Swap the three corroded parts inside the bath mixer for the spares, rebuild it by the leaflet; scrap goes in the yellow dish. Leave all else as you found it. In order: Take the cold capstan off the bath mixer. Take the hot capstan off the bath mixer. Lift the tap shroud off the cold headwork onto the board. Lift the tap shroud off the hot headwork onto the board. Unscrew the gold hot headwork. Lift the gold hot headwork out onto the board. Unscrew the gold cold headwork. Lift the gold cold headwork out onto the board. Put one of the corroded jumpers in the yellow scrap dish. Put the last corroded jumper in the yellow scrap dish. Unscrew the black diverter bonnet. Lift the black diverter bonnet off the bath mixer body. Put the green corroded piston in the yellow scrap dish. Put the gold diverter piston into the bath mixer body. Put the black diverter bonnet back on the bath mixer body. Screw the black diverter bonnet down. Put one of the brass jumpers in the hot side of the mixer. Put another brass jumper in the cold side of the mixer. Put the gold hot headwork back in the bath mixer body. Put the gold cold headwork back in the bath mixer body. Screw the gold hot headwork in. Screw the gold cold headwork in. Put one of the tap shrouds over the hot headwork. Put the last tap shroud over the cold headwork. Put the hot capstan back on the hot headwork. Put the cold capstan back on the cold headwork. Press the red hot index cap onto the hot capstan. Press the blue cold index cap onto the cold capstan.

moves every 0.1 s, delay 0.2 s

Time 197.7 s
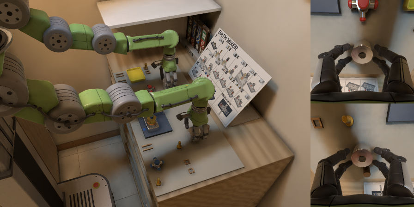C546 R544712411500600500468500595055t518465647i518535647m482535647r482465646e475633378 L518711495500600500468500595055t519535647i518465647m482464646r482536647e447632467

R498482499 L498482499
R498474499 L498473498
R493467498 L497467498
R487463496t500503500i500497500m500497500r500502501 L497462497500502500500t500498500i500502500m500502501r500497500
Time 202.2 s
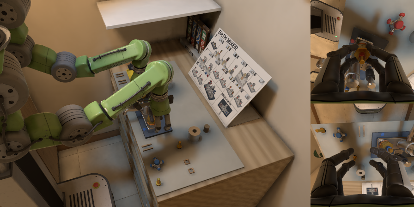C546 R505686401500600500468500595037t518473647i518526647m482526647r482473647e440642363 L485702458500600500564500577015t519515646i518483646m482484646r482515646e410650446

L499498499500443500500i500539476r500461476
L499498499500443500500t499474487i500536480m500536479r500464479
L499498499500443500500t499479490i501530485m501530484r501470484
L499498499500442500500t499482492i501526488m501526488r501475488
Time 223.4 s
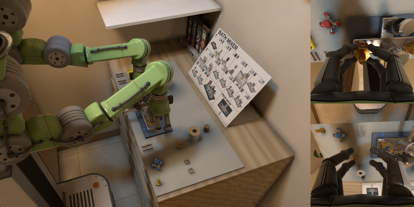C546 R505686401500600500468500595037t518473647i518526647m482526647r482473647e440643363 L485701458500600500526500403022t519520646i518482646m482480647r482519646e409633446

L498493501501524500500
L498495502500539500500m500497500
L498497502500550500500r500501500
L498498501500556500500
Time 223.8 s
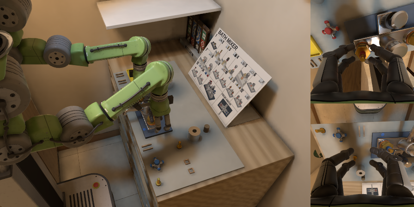C546 R505686401500600500468500595037t518473647i518526647m482526647r482473647e440643363 L485698458500600500492500400036t519526646i518474646m482473647r482526646e409633446

L499499500500557501500
L499499500500557500500
L499500500500556500500
L499500499500557500500
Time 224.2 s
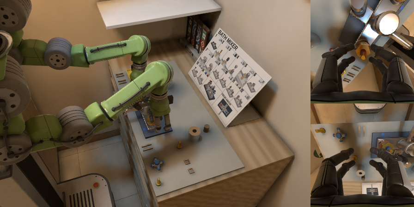C546 R505686401500600500468500595037t518473647i518526647m482526647r482473647e440643363 L485698459500600500415500447036t519526646i518474646m482474647r482526646e409636446

L499499499500557500500
L499499500500557500500
L499499500500557500500
L499499499500556500500
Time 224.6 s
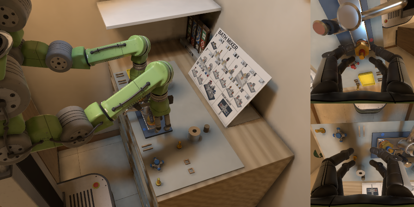C546 R505686401500600500468500595037t518473647i518526647m482526647r482473647e440643363 L485698459500600500402500518036t519526646i518474646m482474647r482526646e409639446

L499500500500556500500
L499500500500557500500
L499499499500557500500
L499499499500557500500
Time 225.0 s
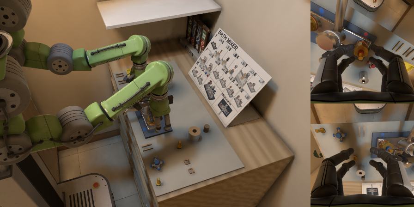C546 R505686401500600500468500595037t518473647i518526647m482526647r482473647e440643363 L485698459500600500447500585036t519526646i518474646m482474647r482526646e409643446

L499500499500556500500
L499502499500556500500
L500504498500555500500t500498500i500502500m500503500r500498500
L500507497500545500500t500492500i500508500m500509500r500492500
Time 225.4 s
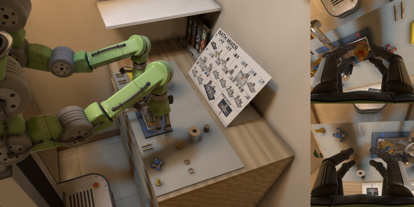C546 R505686401500600500468500595037t518473647i518526647m482526647r482473647e440643363 L485698459500600500527501596036t519526646i518474646m482474647r482526646e410646446

L500507497500533499500t500489500i500511500m500512500r500489500
L499504499500517499500t500497499i500505499m500505498r500495499
L499501500501506500500t500486494i500521491m500522490r500479491
Lt499473486i500537478m500539477r500463478
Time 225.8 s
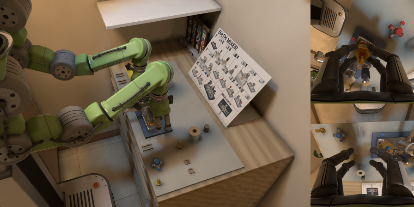C546 R505686401500600500468500595037t518473647i518526647m482526647r482473647e440643363 L485701458500600499570500571021t519519647i518481646m482481647r482518646e410649446

Lt499469483i500541474m500543472r500459473e504523500
Lt499476488i500532483m500535481r500468482
Li500531483m500534482r500469483
L499499499500497499500t499478489
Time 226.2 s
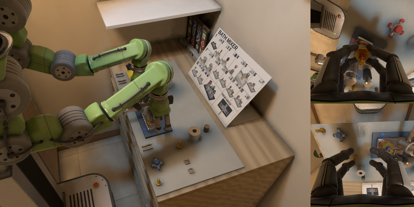C546 R505686401500600500468500595037t518473647i518526647m482526647r482473647e440643363 L485701458500600500571500570015t519516645i518484645m482483645r482515644e410649446

L499499500500488499500m500534481
L499498500500476500500
L499498500500461500500
L499498499500450500500t499476487i500533481m500536479r500467480
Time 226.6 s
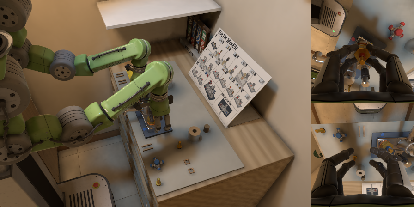C546 R505686401500600500468500595037t518473647i518526647m482526647r482473647e440643363 L485701458500600500557500582016t519516645i518484645m482483645r482515645e410648446

L499498499500445500500t499474486i500536479m500538477r500465478
L499498499500444500500t499471483i500539475m500542473r500461474
L499498499500444499500t499468480i500543470m500545468r500457469
L499498499500443499500
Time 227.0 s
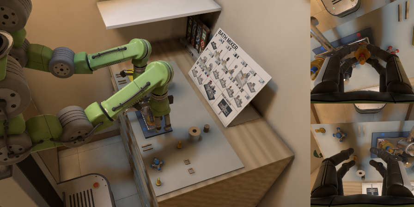C546 R505686401500600500468500595037t518473647i518526647m482526647r482473647e440643363 L485701458499600500484500599015t519516645i518485645m482484645r482515644e409645446

L499498499500443500500
L499498499500443500500
L499498499500444500500
L499498499500444500500
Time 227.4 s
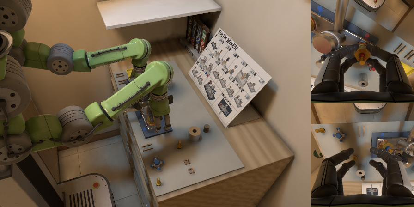C546 R505686401500600500468500595037t518473647i518526647m482526647r482473647e440643363 L485701458500600500416500554015t519516645i518485644m482484645r482514644e409641446

L499498499500444500500e501498500
L499499500500444500500e501501500
L499499500500443500500e501500500
L499498499500443500500e501500500
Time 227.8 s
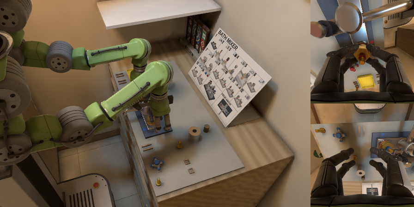C546 R505686401500600500468500595037t518473647i518526647m482526647r482473647e440644363 L485701458500600500403500474015t519516645i518485644m482484645r482514644e409639446

L499498499500444499500
L499498499500444500500
L499498500500443500500
L500499500501445500500
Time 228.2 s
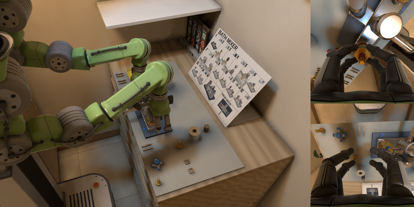C546 R505686401500600500468500595037t518473647i518526647m482526647r482473647e440643363 L485701458500600499455499411015t519516645i518485644m482484645r482514644e409637446

L499499499501455500500
L499498499500468500500
L499498500500483499500
L499498500
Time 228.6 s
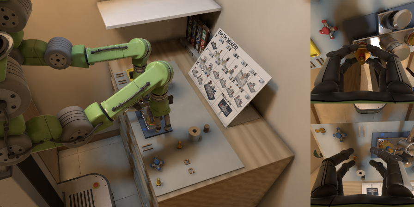C546 R505686401500600500468500595037t518473647i518526647m482526647r482473647e440643363 L485700458500600500522500403015t519516644i518485644m482484645r482514644e409634446

L499498500500499500500
hold
hold
hold
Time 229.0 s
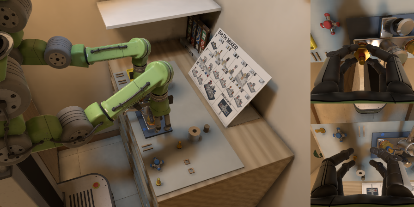C546 R505686401500600500468500595037t518473647i518526647m482526647r482473647e440643363 L485700458500600500525500403015t519516644i518485644m482484645r482514644e409634446

hold
hold
L499498499
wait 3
L499494500
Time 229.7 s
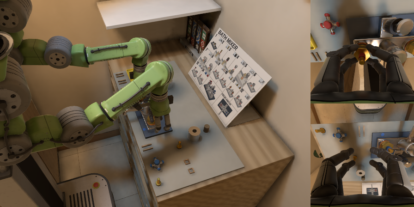C546 R505686401500600500468500595037t518473647i518526647m482526647r482473647e440643363 L485700458500600500524500403015t519516644i518485644m482484645r482514644e409634446

L498489500500501500500e500499500
L498482501500504500500e500500500
L498478502500509500500
R498499503500505500500 L498479505500520500500
